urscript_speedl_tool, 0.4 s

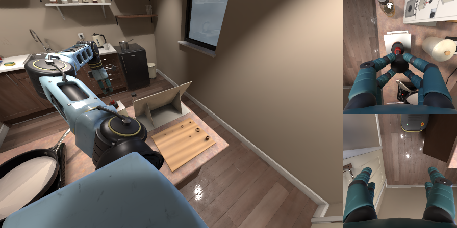R 495 295 -57, 0 100 0, -53 0 85, 112, tips 19 -66 131, 19 66 131, -19 66 131, -19 -66 131. L -386 383 588, 1 100 -1, 59 -1 -81, 14, tips 19 14 130, 19 -15 130, -19 -15 131, -19 14 131. Base. Head 58 45. Camera 1579, 0 71 71, 100 0 0

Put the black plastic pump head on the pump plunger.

speedl(in_tool([0.001, 0.000, 0.000, 0.00, 0.00, 0.00]), a=5) # right
rq_move(0) # right
set_thumb([0.000, 0.000, 0.000]) # right
set_index([0.000, 0.000, 0.000]) # right
set_middle([0.000, 0.000, 0.000]) # right
set_ring([0.000, 0.000, 0.000]) # right
speedl(in_tool([-0.002, 0.000, 0.012, 0.00, 0.00, 0.00]), a=5) # left
rq_move(255) # left
set_thumb([-0.001, 0.011, 0.006]) # left
set_index([0.000, -0.011, 0.005]) # left
set_middle([0.000, -0.012, 0.005]) # left
set_ring([0.000, 0.013, 0.005]) # left
set_base([0.000, 0.000, 0.000])
set_head([0.00, 0.00])
